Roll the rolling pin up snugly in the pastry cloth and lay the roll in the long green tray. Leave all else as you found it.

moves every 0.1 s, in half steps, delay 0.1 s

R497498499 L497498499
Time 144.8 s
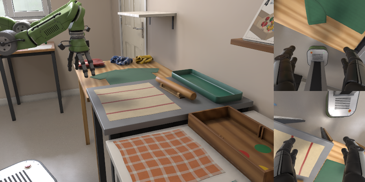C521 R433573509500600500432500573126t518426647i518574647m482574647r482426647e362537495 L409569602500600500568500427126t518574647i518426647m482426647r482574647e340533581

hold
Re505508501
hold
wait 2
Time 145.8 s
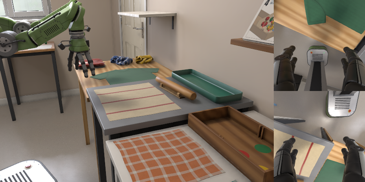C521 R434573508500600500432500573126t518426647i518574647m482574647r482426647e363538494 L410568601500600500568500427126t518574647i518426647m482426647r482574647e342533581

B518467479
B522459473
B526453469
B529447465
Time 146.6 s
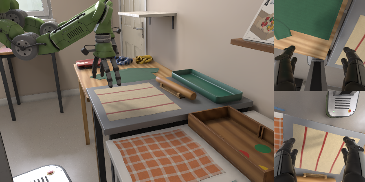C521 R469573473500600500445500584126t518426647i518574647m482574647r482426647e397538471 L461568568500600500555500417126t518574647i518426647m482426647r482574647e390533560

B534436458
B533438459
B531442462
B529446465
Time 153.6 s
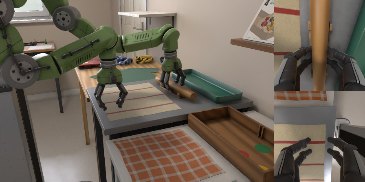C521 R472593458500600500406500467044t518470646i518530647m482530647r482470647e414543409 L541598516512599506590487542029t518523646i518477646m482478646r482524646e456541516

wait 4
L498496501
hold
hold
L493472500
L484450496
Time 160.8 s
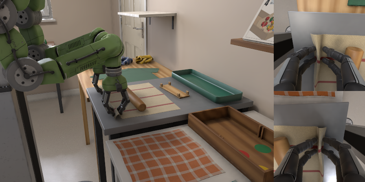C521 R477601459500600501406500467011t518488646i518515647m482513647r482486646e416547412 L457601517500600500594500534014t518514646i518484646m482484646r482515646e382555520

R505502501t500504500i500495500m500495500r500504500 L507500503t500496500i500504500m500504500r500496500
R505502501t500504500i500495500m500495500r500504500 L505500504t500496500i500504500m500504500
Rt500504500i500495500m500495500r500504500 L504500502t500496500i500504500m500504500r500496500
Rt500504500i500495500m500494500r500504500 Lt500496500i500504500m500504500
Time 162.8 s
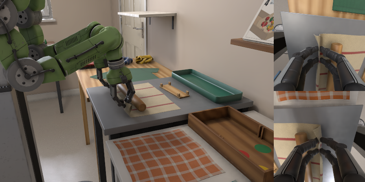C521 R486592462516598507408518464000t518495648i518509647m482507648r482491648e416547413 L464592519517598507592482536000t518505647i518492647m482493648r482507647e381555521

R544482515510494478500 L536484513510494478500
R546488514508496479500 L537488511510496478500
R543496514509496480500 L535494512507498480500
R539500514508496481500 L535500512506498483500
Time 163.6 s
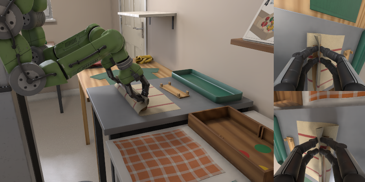C521 R503590468540590518418544463000t518495648i518509647m482506648r482491648e416550414 L478590524540590519582456536000t518505647i518491648m482493647r482507647e380557522

L505502501501500495500
L500500500
L497500499500500500500
hold
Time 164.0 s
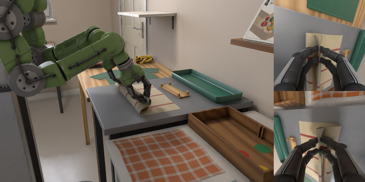C521 R505590469543588519420547464000t518495648i518509647m482506648r482491648e416551414 L479591525543588520580453536000t518505647i518491648m482493647r482507647e379557523

L500500500
hold
hold
L500500500
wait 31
R503498501t500530480i500459472m500459469r500540471 L505498501t500472482i500540472m500539472r500461473
R505496501t500518488i500473484m500473482r500527483 L508494502t500484490i500527484m500526484r500474485
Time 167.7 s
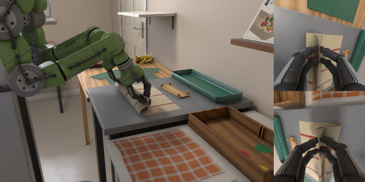C521 R505590469543588519420548464000t518495648i518509647m482506648r482491648e416551414 L479591525543588519581453536000t518505647i518491648m482493647r482507647e380557522

R505496501t500500496i500494496m500496495r500506495 Lt500501497i500505495m500504496r500496496
R501498502t500491499i500505500m500509499r500495499 Lt500510500i500494499m500493499r500507499
R496498500500502500500t500491499i500508500m500510499r500494499 L500498500501502497500t500511501i500493500m500492500r500508500
R491498501502504499500t500492501i500509501m500510501r500492501 L502498499501506497500t500509502i500492501m500491501r500509501
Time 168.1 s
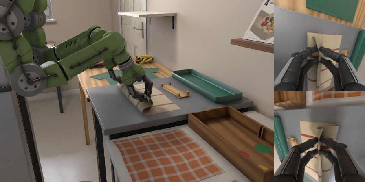C521 R506590469543588519419547464001t518491646i518508646m482508646r482491646e417551414 L481590525543588519581453536001t518508645i518491646m482492646r482508646e381557522

R487502498501506497500t500497500i500504500m500504500r500496500 L504500500502508496500t500503500i500497500m500496500r500504500
R490506499501506497500r500499500 L507504500502506496500m500499500r500501500
R506508506t500501500m500499500r500501500 L516508504501504497500t500499500r500499500
R523510512501502497500 L528508509501502497500
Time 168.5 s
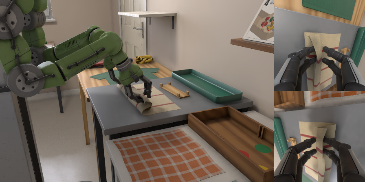C521 R504590469545587518419548467015t518484646i518515646m482516646r482484646e415551412 L482590525545587519581451532015t518516646i518485646m482484646r482516646e380557522

R534508514505502485500i500500501 L536506513505500485500
R536506513511500475500 L537504515510500473500
R533502513513500467500t500504498i500494498m500499500r500506498 L533502513513500467500i500498501
R532498511513500464500t500500501i500501500m500503501r500500501 L531500512513500464500i500496502m500495502
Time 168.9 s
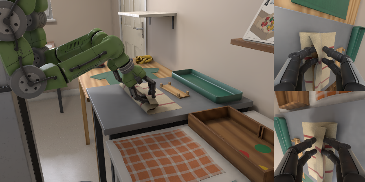C521 R509591471551584520422554469014t518485646i518515646m482512645r482485646e416552413 L488591527551583520578445530011t518515647i518488645m482488645r482515646e381558521

R533500513514500466500t500499501i500503501m500504502r500499501 L533502513514500466500i500496502
R539502514512500469500t500498501i500505502m500507503 L537504515512500469500i500496502m500494502
R545506517508500481500i500505502m500508503 L545506517508500481500
R549508520m500508503 L551508519m500493503
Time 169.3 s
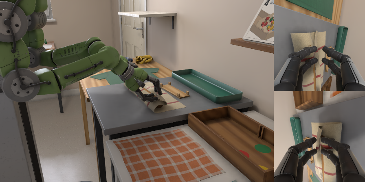C521 R517590475570566528439575476012t518485647i518513646m482511645r482486647e413554410 L496590530571565528561424524013t518515647i518486646m482488645r482515646e376558523

R549506520i500505502m500509503 L549506520
R543500517498500501500 L541500518498500501500i500496502m500492503
R517492506496500509500i500505502m500510503 L517492509496500509500i500495501
R491486496492500519500 L491486496492500519500i500496501
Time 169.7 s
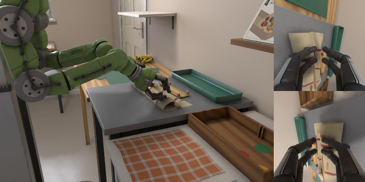C521 R527590478572563529441578477013t518485647i518514646m482513646r482486647e419556416 L505589534572563528558422523014t518515647i518486647m482487646r482515646e384560520

R469486488489500528500 L469486488489500528500i500499500m500494501
R457488483486500534500i500498499m500501500 L457488483487500533500i500502499m500499500
R451490480486500539500m500496499 L452492482488500538500m500503499
R455492483487500536500m500495499 L455492483487500536500i500502499m500505498
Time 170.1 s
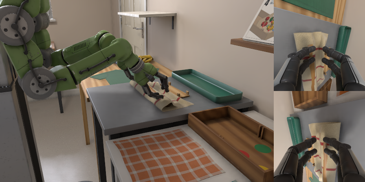C521 R522588476560577523429564472016t518485647i518518648m482521648r482485647e422555418 L500587532560576523571435528017t518515647i518483648m482480648r482515646e388560520

R472494491491500524500 L472494489489500525500
R489498497m500497499 L490498494
R497500499498500504500i500499500 Lm500501500
hold
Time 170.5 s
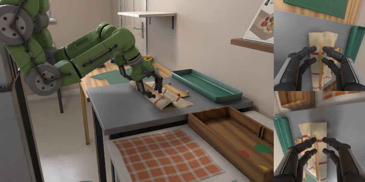C521 R515587474546587518419550468015t518485647i518516647m482516647r482485647e425553420 L494587530546587518581450532015t518515647i518484647m482485646r482515646e393559520

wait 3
L497498499
R497498499
hold
hold
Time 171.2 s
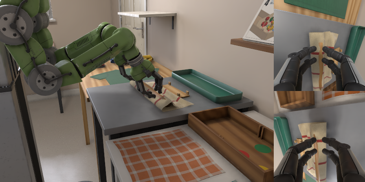C521 R515587474545587518419549468014t518485647i518515647m482515647r482485647e426553421 L494587529546587518581451532015t518515647i518484647m482485647r482515646e393559520

hold
R509500504496498509500t500495500i500505500m500505500r500494500 L505500501497498511500t500505500i500495500m500494500r500506500
R520500509492496521500t500489500i500511500m500511500r500489500 L514502503492498521500t500511500i500489500m500489500r500511500
R528500511490496527500t500485500i500516500m500516500r500484500 L518502503489496528500t500515500i500485500m500484500r500516500
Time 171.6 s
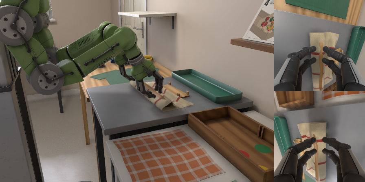C521 R516587474542589517417545467019t518482647i518517647m482517647r482483647e427553422 L494587530542589517583455533020t518518647i518482647m482482647r482518646e395559520

R528502511489496528500t500483500i500518500m500518500r500482500 L518504503489496528500t500517500i500482500m500482500r500518500
R525504511488496526500t500485500i500516500m500516500r500484500 L518506503489496528500t500515500i500485500m500484500r500516500
R520508509489498525500 L514512503489496525500i500490500m500490500r500510500
R510524506490498522500 L505524501490498522500
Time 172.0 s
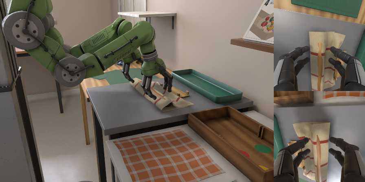C521 R521589477523597510411525461059t518462647i518537647m482537647r482463647e442550431 L498589530523597510589475538059t518538647i518463647m482463647r482537647e410557520

R502538503492498519500 L502538499492500519500
R500544500496500512500 L500544500494500513500
R500540500 L501540502
R500524500498500501500 L500526500
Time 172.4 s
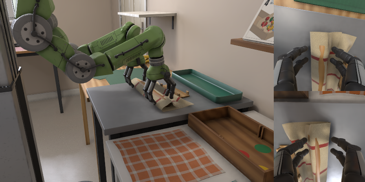C521 R523596477511599506409513460064t518460647i518540647m482540647r482460647e450549435 L499596530511599505591488540064t518541647i518460647m482460647r482540647e418556521

R497508499
L497498499500500500500
L497498499
hold
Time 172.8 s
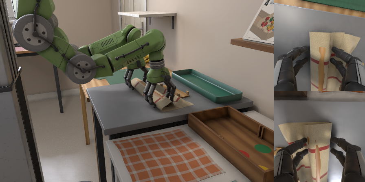C521 R522598477511599505409512460064t518460647i518540647m482540647r482460647e450550436 L499599530511599505591488540064t518541647i518460647m482460647r482540647e418557521

hold
hold
hold
Rt500505500i500495500m500495500r500505500 Lt500495500i500505500m500505500r500495500
hold
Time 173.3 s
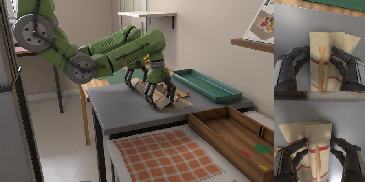C521 R523598477511599505409512460064t518460647i518540647m482540647r482460647e450550436 L499599530511599505591488540064t518541647i518460647m482460647r482540647e418557521

Rt500505500i500495500m500495500r500505500 Lt500495500i500505500m500505500r500495500
Rt500505500i500495500m500495500r500505500 Lt500495500i500505500m500505500r500495500
Rt500505500i500495500m500495500r500505500 Lt500494500i500505500m500505500r500495500
Rt500505500i500495500m500495500r500505500 Lt500494500i500505500m500505500r500495500
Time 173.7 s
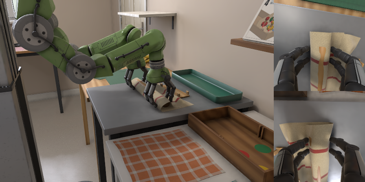C521 R522598477511599505409512460053t518465647i518535647m482535647r482465647e450550436 L499599530511599505591488540053t518534647i518466647m482465647r482535647e418557521

Rt500506500i500494500m500495500r500506500 Lt500494500i500505500m500505500r500495500
Rt500506500i500494500m500495500r500506500 Lt500494500i500505500m500506500r500495500
Rt500506500i500494500m500495500r500506500 Lt500494500i500506500m500506500r500495500
Rt500506500i500494500m500495500r500506500 Lt500493500i500506500m500506500r500495500
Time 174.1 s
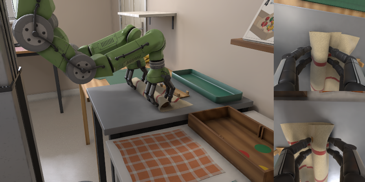C521 R522598477511599505409512460040t518472647i518528647m482529647r482471647e450550436 L499599530511599505591488540040t518527647i518472647m482472647r482529647e418557521

Rt500506500i500494500m500495500r500506500 Lt500493500i500506500m500506500r500495500
Rt500502499i500499499m500494499r500507499 Lt500497499i500501500r500494500
Rm500493499r500508499 Li500501499m500503499
Rm500498499 Lr500493499
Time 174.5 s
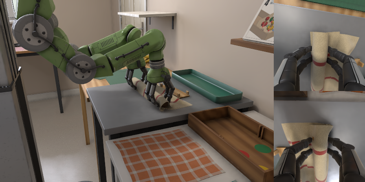C521 R523598477511599505409512460035t518474648i518526648m482527647r482473648e450550436 L499599530511599505591488540035t518525648i518474648m482473648r482526647e418557521

Rt500506498i500493498m500493498r500508497 Lt500493498i500508498m500509497r500492498
Rt500512496i500483495m500483495r500518494 Lt500486496i500518495m500519494r500483494
Rt500518494i500474491m500474491r500526490 Lt500481494i500525492m500527491r500476491
Rt500519493i500472490m500472490r500528489 Lt500481493i500526491m500528490r500475490
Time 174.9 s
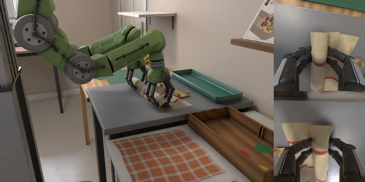C521 R522599477511599505409512460034t518476646i518526646m482527647r482474647e450550436 L499599530511599505591488540033t518524647i518474647m482473647r482525647e418557521

Lt500480493i500527490m500529490r500473490
Lt500480492m500528489r500474489
hold
hold
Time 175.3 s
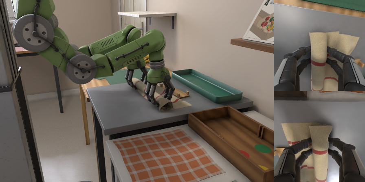C521 R522599477511599505409512460033t518476646i518525646m482526647r482475647e450550436 L499599530511599505591488540032t518522647i518475647m482474647r482524647e418557521

Lt500481493r500474490
R492498498 L492496498
R477496493 L477494493
R457494486502502499500 L459494485
R440494478 L444494480500502500500
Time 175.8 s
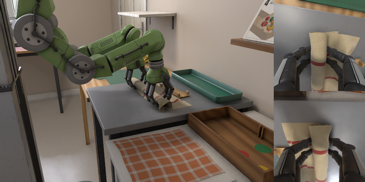C521 R521598477511599505409512460033t518476646i518525646m482526647r482475647e448550435 L497599530511599505591488540032t518522647i518475647m482475647r482524647e416557521

R430496477501504502500 L436496478500504500500
R427498476 L436498478500504500500
R432500476500504500500 L438502479m500528490
R438500479 L444502480498502501500
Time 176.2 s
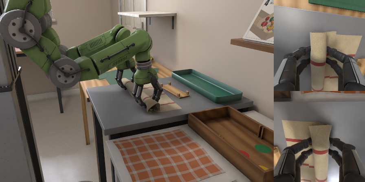C521 R508598472511599505409512462033t518476646i518525646m482526647r482475647e437551428 L485598526512599505592487538032t518522647i518475647m482475647r482524647e404558520

R445502482501502502500 L450502483498504501500
R453502484501502502500 L459502485
R464502487 L468502489
R480502493 L481502492
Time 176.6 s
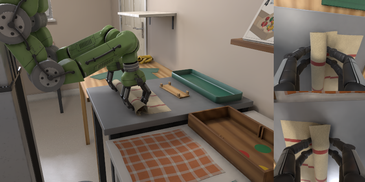C521 R496598468512599505408513463033t518476646i518525646m482526647r482475647e427551421 L475598522512599504592488536032t518522647i518475647m482474647r482524647e393557519

hold
hold
hold
L500498500
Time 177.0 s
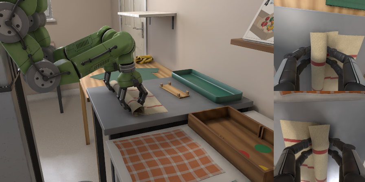C521 R494599467512599505408512463033t518476646i518525646m482526647r482475647e425551420 L472599521511599504592488536032t518522647i518475647m482474647r482524647e391557520

hold
hold
hold
hold
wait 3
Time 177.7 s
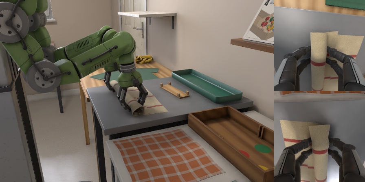C521 R494599467511599504408512463033t518476646i518525646m482526647r482475647e425551420 L473599521511599504592488536032t518522647i518475647m482474647r482524647e391557520

hold
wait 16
Rt500518494i500474491m500474491 Lm500527490r500475490
R497496499t500511497i500483495m500483495r500518494 L497498499t500489496i500518494m500518494r500484494
Rt500498499i500498499m500498498r500502498 Lt500502499i500502499m500503499r500499499
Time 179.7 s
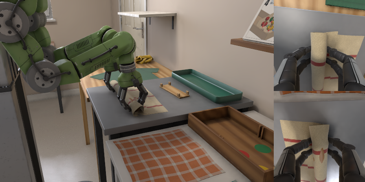C521 R494599467511599505408512463032t518476646i518525646m482525647r482475647e425551420 L473599521511599504592488536032t518522647i518475647m482474647r482524647e391557520

R497496499t500491501i500508501m500508500r500492500 L497496499t500510500i500492500m500493500r500509500
Rt500489501i500510501m500509500r500491500 Lt500511500i500490500m500491500r500510500
R497494499i500511500m500509500r500490500 L499496498502500499500t500509500i500491500m500491500r500509500
R497484499501500497500t500497500i500504500m500504500r500496500 L497486499t500503500i500496500m500496500r500504500
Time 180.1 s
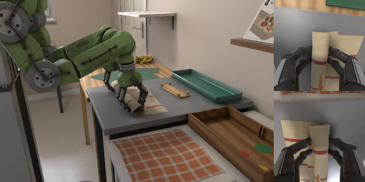C521 R494598467512599505408513463045t518469647i518530647m482530646r482470647e425551420 L472598521511599504592488536045t518531647i518470647m482470647r482530646e391557520

R497472499m500501500 L497472499502500496500i500499500r500501500
R497464499502500492500i500499500r500501500 L497462499504500491500
R497460499506500487500 L497460499505500485500
R500464500508500479500 L498464501508500479500
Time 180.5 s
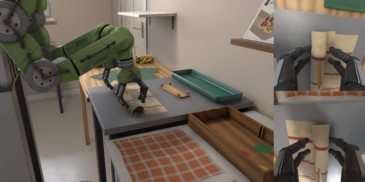C521 R494593467514599506408516464053t518466647i518535647m482534646r482466647e424550419 L472593521515599506592484536052t518534647i518466647m482466646r482534646e390556520

R503470501511500475500 L500470500509500476500
R501482502508500481500 L502482499506500483500
hold
hold
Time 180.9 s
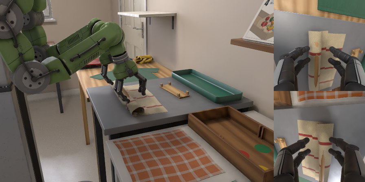C521 R494587467528595512412531465052t518466647i518534647m482534646r482466647e419549414 L473587521528595511589470535052t518534647i518466647m482466646r482534646e384556521

hold
R500500500
Rt500503500i500497500m500498500r500503500 L498500501502500499500t500497500i500503500m500503500r500497500
R502502499501502495500t500509500i500491500m500492500r500508500 L500502500503500493500t500492500i500508500m500508500r500492500
